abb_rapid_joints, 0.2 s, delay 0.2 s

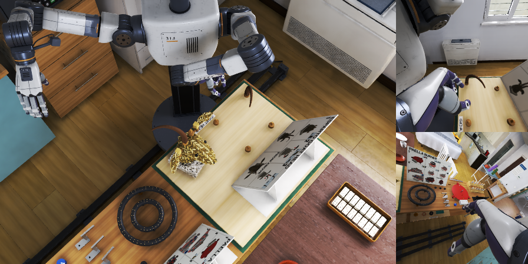R joints 11 109 29 96 107 -90 15, 416 -466 520, 0 0 -100, 100 0 0, 96, tips 15 -12 123, 21 106 124, 4 106 125, -13 107 122, -28 104 102. L joints 123 3 -117 127 -45 93 79, 271 135 236, 31 47 -83, 84 -55 1, 21, tips 15 -22 124, 15 -72 126, 6 -43 74, -10 -40 67, -21 -39 59. Torso joints 743. Base. Camera 1119 -25 1636, -43 3 -90, 10 99 -1
T_ROB_R: MoveAbsJ [11.5,108.7,28.6,96.1,106.9,-90.0,14.6], vmax, fine, tool0;
T_ROB_R: g_MoveTo 96.0;
T_ROB_R: Set_thumb [14.9,-12.0,123.1];
T_ROB_R: Set_index [21.1,105.6,124.2];
T_ROB_R: Set_middle [4.0,106.2,125.3];
T_ROB_R: Set_ring [-12.5,106.7,121.6];
T_ROB_R: Set_little [-28.1,104.4,102.2];
T_ROB_L: MoveAbsJ [123.2,3.0,-117.0,126.6,-44.8,92.7,79.1], vmax, fine, tool0;
T_ROB_L: g_MoveTo 21.2;
T_ROB_L: Set_thumb [15.4,-21.5,124.4];
T_ROB_L: Set_index [15.4,-72.0,125.7];
T_ROB_L: Set_middle [5.9,-43.5,74.0];
T_ROB_L: Set_ring [-9.9,-39.7,66.6];
T_ROB_L: Set_little [-21.0,-39.4,59.1];
Set_torso [743.4];
Set_base [0.0,0.0,0.0];

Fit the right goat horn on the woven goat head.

T_ROB_R: MoveAbsJ [11.6,108.7,28.6,96.2,106.9,-90.1,14.7], vmax, fine, tool0;
T_ROB_L: MoveAbsJ [111.0,14.1,-121.4,131.4,-51.3,86.9,93.7], vmax, fine, tool0;
T_ROB_L: Set_thumb [15.6,-21.5,124.4];
T_ROB_L: Set_index [15.3,-72.0,125.7];
T_ROB_L: Set_middle [5.8,-43.5,74.0];
T_ROB_L: Set_ring [-9.2,-40.0,66.9];
T_ROB_L: Set_little [-20.8,-39.4,59.1];
Set_base [-0.1,0.1,0.0];
